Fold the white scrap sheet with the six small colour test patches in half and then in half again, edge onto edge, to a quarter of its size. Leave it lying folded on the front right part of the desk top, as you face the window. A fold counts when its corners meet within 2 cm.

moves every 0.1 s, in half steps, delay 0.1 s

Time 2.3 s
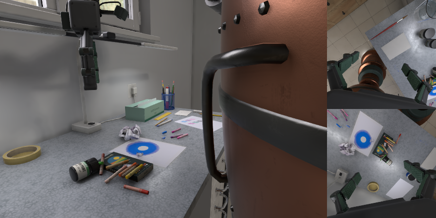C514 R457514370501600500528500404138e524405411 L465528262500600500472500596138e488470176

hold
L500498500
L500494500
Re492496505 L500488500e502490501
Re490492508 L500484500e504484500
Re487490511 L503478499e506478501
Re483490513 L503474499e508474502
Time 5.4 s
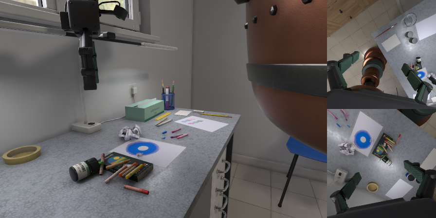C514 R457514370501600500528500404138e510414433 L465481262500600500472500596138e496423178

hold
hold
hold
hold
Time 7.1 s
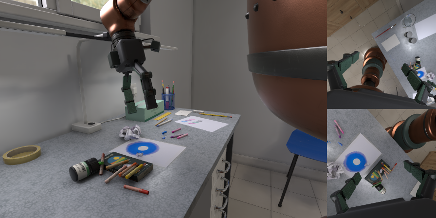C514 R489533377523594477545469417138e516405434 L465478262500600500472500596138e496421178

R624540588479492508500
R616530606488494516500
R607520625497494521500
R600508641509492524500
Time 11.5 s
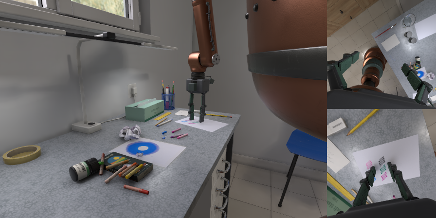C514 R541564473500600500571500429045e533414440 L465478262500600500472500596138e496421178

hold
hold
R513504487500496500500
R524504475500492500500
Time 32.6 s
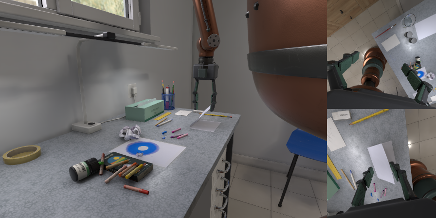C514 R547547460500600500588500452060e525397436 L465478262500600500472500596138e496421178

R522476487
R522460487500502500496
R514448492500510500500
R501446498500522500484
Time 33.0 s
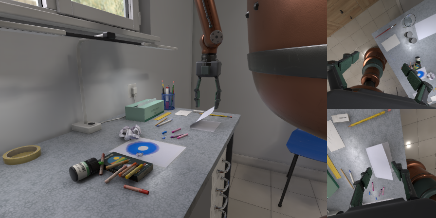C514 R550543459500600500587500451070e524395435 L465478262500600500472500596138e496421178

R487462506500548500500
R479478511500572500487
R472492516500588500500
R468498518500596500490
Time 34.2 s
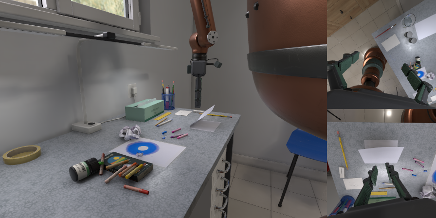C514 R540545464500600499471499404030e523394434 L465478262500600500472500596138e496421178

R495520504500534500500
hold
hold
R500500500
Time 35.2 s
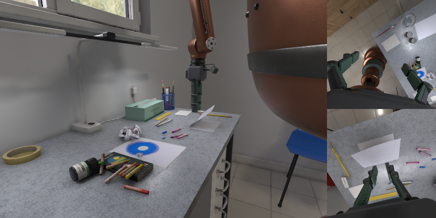C514 R539550465500600499452499412030e527399437 L465478262500600500472500596138e496421178

R494550506
R499546502
R504540498
R508534495
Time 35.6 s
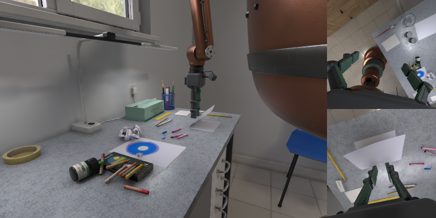C514 R538558466500600499452499412030e531406439 L465478262500600500472500596138e496421178

R510532494
R509528496
R505522499
R504516498502502501497
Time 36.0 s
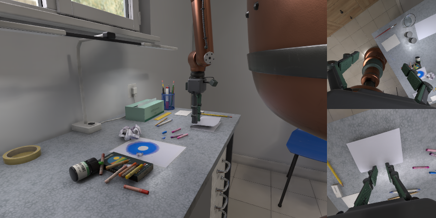C514 R540563465500600499452499412030e534411440 L465478262500600500472500596138e496421178

R503508499
hold
hold
R502508497498500499500
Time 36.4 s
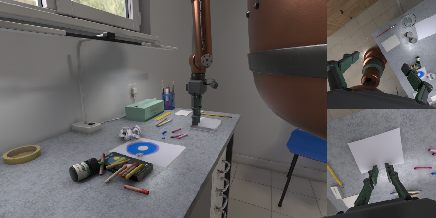C514 R540564465500600500452500412027e534412440 L465479262500600500472500596138e496421178

hold
hold
hold
hold
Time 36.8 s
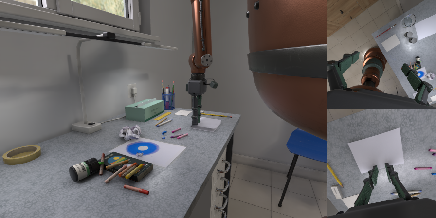C514 R540564465500600500452500412027e534412440 L465479262500600500472500596138e496421178

R505508496499500502515
R509508493499500502529
R512508491
R515508490498500499539
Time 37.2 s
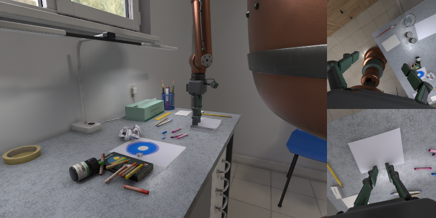C514 R540564465500600500452500412034e534412440 L465479262500600500472500596138e496421178

R515508490
R512508491500500500534
R512508491
R512508491500500500527
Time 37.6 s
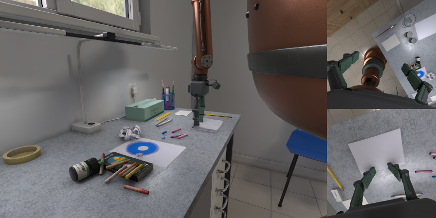C514 R542565464500600500452500412065e535413440 L465478262500600500472500596138e496421178

R514508492
R513508494500500500522
R513510494
R511510493500500500518
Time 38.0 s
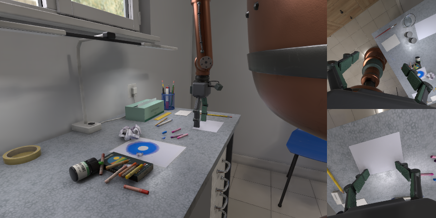C514 R544567463500600500452500412106e535414440 L465478262500600500472500596138e496421178

R511512493
R511512493
R513510494
R513506494
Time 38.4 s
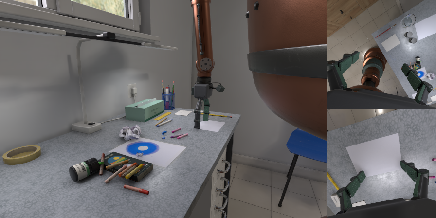C514 R546568462499600500452500412123e535415440 L465478262500600500472500596138e496421178

R510500494
R507492497
R504482498
R501470498500500500497
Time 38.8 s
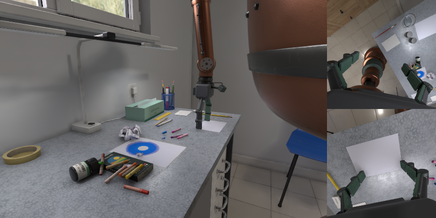C514 R547568461500600500452499412122e534415440 L465479262500600500472500596138e496421178

R500462500
R501458498500500500485
R504460500
R508464498500500500476
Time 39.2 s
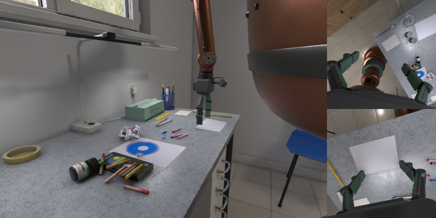C514 R547562461500600500452500412113e533411440 L465478262500600500472500596138e496421178

R518468501
R525470501500500500478
R536472503
R541472501500502500477
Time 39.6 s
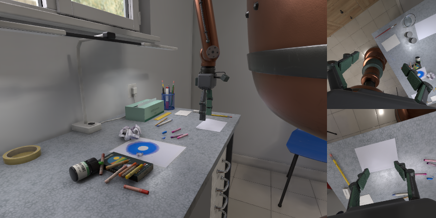C514 R550557461500600500452500412084e531406439 L465478262500600500472500596138e496421178

R547474503
R549476504500500500488
R543482502
R534488502
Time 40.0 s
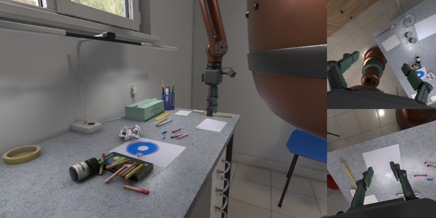C514 R558552462500600500452500412060e531404438 L465478262500600500472500596138e496421178

R521494501
hold
hold
hold
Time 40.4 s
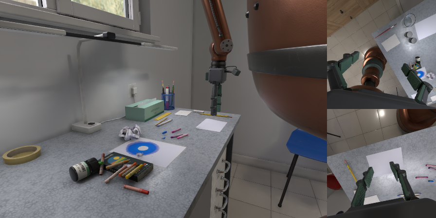C514 R561551462500600500452500412060e532403438 L465478262500600500472500596138e496421178

R503504507500500500494
R508510514500502500481
R511520525
R514526532500502500475
R515532530500502500500
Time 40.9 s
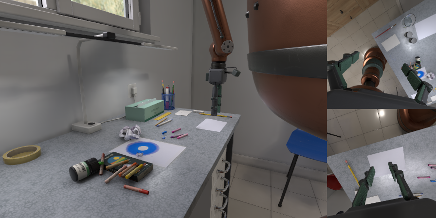C514 R562553464500600500452500412046e534405439 L465478262500600500472500596138e496421178

R511532525500502500488
R508534514
R502534508
R501536503
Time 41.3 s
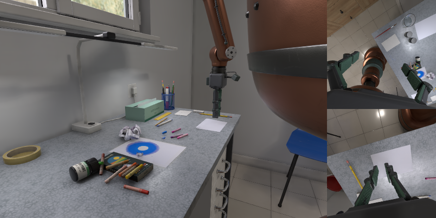C514 R564558468500600500451500413025e538410440 L465478262500600500472500596138e496421178

R499534502
R500528500
R500520500
hold
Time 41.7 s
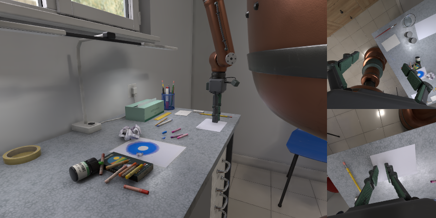C514 R564564469500600500451500413025e541415441 L465478262500600500472500596138e496421178

hold
hold
hold
R509506501499494502500
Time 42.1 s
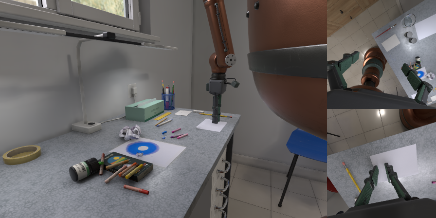C514 R564564469500600500451500413025e541416441 L465479262500600500472500596138e496421178

R518506501499484502500
R531506502499472502500
R540506503500462500500
R544506501500456500500
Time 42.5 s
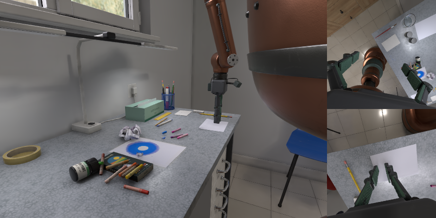C514 R566564470500600500459500409025e542416441 L465479262500600500472500596138e496421178

R542506500500454500500
R537506496500452500500
R532506493500452500500
R528506491500452500500
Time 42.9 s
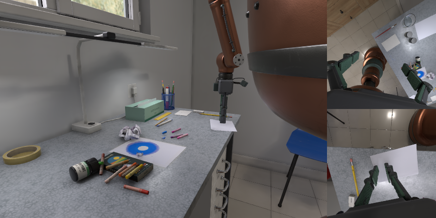C514 R572564470500600500484500401025e545417441 L465479262500600500472500596138e496421178

R525506489500452500500
R519506488500452500500
R515506486498452499500
R512506484498452499500
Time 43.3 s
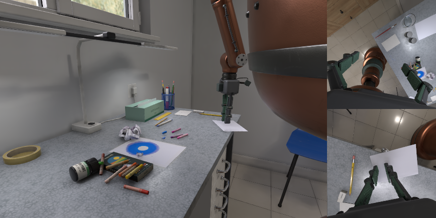C514 R576564469500600501510501401025e547417441 L465479262500600500472500596138e496421178

R509506482498452499500
R503506479500452500500
R495506476499452502500
R487506471499452502500
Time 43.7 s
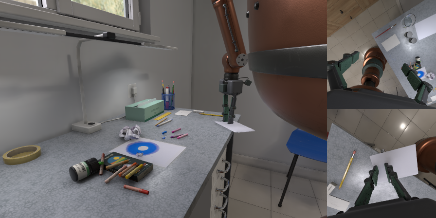C514 R577564466500600501536500407025e548417441 L465478262500600500472500596138e496421178

R481506470497452501500
R476506467500452500500
R469504463500452500500
R463504461500452500500
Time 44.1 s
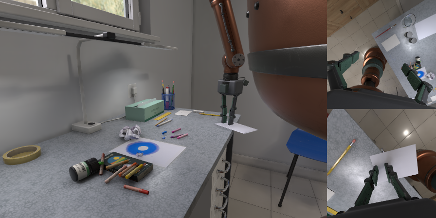C514 R575564462500600500559500420025e546416441 L465478262500600500472500596138e496421178

R459504459498452499500
R454504456498452499500
R451504457500452500500
R457504463500460500500
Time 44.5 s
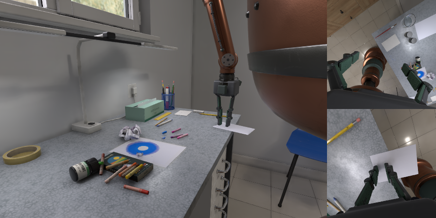C514 R569564457501600500576500436025e540414441 L465478262500600500472500596138e496421178

R466502471499470502500
hold
R490504489
hold
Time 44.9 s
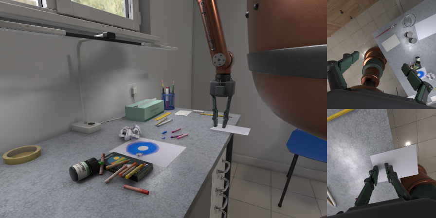C514 R563564452500600500587500451025e535414440 L465478262500600500472500596138e496421178

hold
R498504499500500500500
R498504499
hold
hold
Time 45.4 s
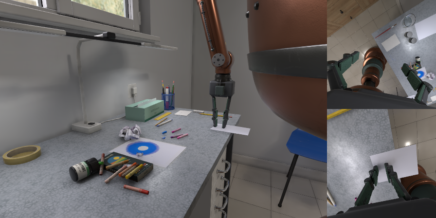C514 R563564451500600500588500452025e535414440 L465478262500600500472500596138e496421178

hold
R496502500
R495500501
R495490501
R496478500
R500458500502500504500
